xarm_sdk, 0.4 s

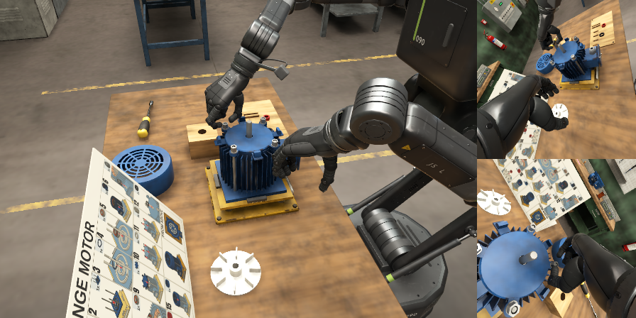R 609 13 194, 5 -11 -99, 90 44 0, 10, tips 17 29 106, 17 65 108, 6 43 74, -10 41 64, -22 40 58. L 497 288 243, 0 0 -100, -57 82 0, 59, tips 15 -10 125, 21 -84 126, 4 -84 125, -13 -85 122, -28 -87 109. Base. Camera 720 756 702, -15 -76 -64, -98 20 -1
right.set_servo_cartesian([609.5, 13.2, 193.8, -179.7, 7.0, 116.3])
right.set_gripper_position(92)
right.move_thumb(17.5, 28.6, 106.4)
right.move_index(17.5, 65.2, 107.5)
right.move_middle(6.2, 42.9, 73.6)
right.move_ring(-9.8, 40.5, 63.8)
right.move_little(-21.7, 39.6, 57.8)
left.set_servo_cartesian([497.5, 288.4, 243.0, -179.9, -0.1, -145.2])
left.set_gripper_position(526)
left.move_thumb(14.9, -9.8, 124.6)
left.move_index(20.8, -84.1, 125.7)
left.move_middle(4.0, -84.2, 125.4)
left.move_ring(-12.7, -85.1, 121.5)
left.move_little(-27.8, -87.2, 108.8)
base.move(0.0, 0.0, 0.0)

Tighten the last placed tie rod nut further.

right.set_servo_cartesian([597.4, 11.3, 232.2, -179.8, 7.2, 124.2])
right.move_thumb(18.0, 28.6, 107.0)
right.move_index(17.4, 65.0, 107.4)
right.move_middle(6.2, 43.0, 73.9)
right.move_ring(-9.8, 40.5, 65.6)
right.move_little(-21.7, 39.6, 59.4)
left.set_servo_cartesian([497.3, 288.4, 243.1, -179.8, -0.1, -145.2])
left.set_gripper_position(528)
left.move_thumb(15.0, -9.5, 124.6)
left.move_middle(4.4, -84.2, 125.4)
left.move_ring(-12.8, -85.2, 121.6)
